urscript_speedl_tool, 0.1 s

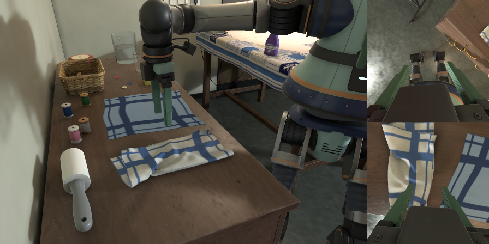R -54 304 573, 1 100 0, -43 0 90, 60. L 366 141 447, 0 100 0, -92 0 40, 80. Camera 398, 0 50 87, 100 1 0

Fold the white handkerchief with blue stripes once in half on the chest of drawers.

speedl(in_tool([0.168, 0.017, 0.022, 0.00, 0.00, 0.00]), a=5) # right
rq_move(65) # right
speedl(in_tool([0.000, 0.000, 0.000, 0.00, 0.00, 0.00]), a=5) # left
rq_move(0) # left
